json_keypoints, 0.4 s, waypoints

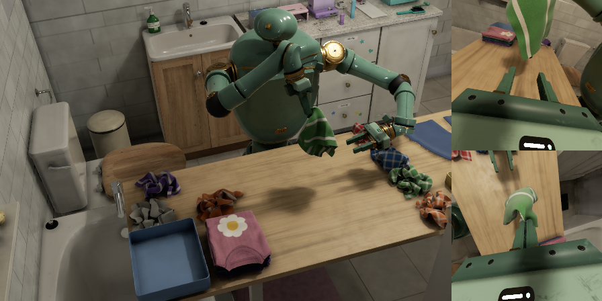R 502 -33 351, 30 24 -92, 95 0 31, 2. L 507 154 153, 0 -98 -21, -100 0 0, 45. Base. Camera 1736 -585 1243, -77 16 -62, 26 96 -7
{"right": {"points": [466.5, -62.0, 461.9, 491.7, -33.4, 347.6, 512.6, -33.4, 354.3]}, "left": {"points": [507.1, 271.2, 178.1, 474.6, 153.8, 153.2, 539.8, 153.9, 153.1]}, "base": [0.0, 0.0, 0.000]}

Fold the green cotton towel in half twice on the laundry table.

{"right": {"points": [466.5, -62.1, 462.0, 491.3, -33.5, 347.5, 513.1, -33.4, 354.6]}, "left": {"points": [507.1, 271.2, 178.1, 474.6, 153.7, 153.2, 539.8, 153.8, 153.2]}}
